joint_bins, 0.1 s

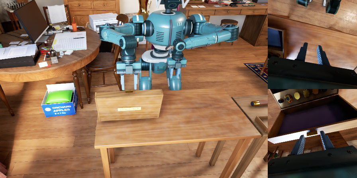R joints 104 39 -94 64 -89 86 -156, 625 -305 1020, 25 0 -97, 0 100 0, 48. L joints 102 15 -101 107 -81 79 -90, 370 -4 910, 0 0 -100, 0 100 0, 30. Torso joints 337. Base. Camera 1341 -342 1529, -81 7 -59, 8 100 0

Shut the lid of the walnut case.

126 128 128 127 128 126 128 110 128 128 128 128 128 128 128 69 128 128 128 128
